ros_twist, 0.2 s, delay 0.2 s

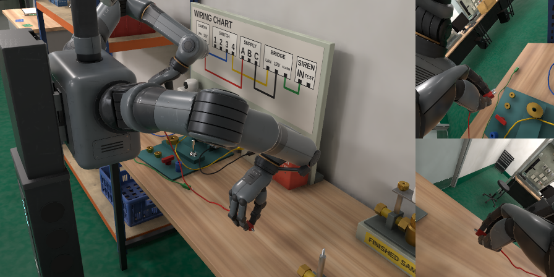R 298 -388 87, 0 -2 -100, -100 -4 0, 8, tips 17 35 123, 25 60 124, 6 59 124, -13 40 64. L 309 149 209, 0 0 -100, 93 -36 0, 7, tips 16 -35 124, 24 -57 125, 6 -59 125, -14 -42 57. Base. Camera -228 -1070 747, 46 77 -45, 86 -50 2

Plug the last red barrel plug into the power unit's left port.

right_twist: {linear: {x: -0.001, y: 0.002, z: 0.178}, angular: {x: 0.00, y: 0.00, z: 0.00}}
right_gripper: {position: 0.000}
right_thumb: {thumb_x: -0.002, thumb_y: 0.005, thumb_z: -0.002}
right_index: {index_x: 0.000, index_y: -0.005, index_z: -0.001}
right_middle: {middle_x: 0.000, middle_y: -0.005, middle_z: -0.001}
right_ring: {ring_x: 0.000, ring_y: 0.000, ring_z: -0.007}
left_twist: {linear: {x: 0.004, y: -0.002, z: 0.006}, angular: {x: 0.01, y: 0.00, z: -0.56}}
left_gripper: {position: 0.000}
left_thumb: {thumb_x: 0.000, thumb_y: 0.000, thumb_z: 0.000}
left_index: {index_x: 0.000, index_y: 0.000, index_z: 0.000}
left_middle: {middle_x: 0.000, middle_y: 0.000, middle_z: 0.000}
left_ring: {ring_x: 0.000, ring_y: 0.000, ring_z: 0.000}
cmd_vel: {linear: {x: 0.000, y: 0.000}, angular: {z: 0.00}}
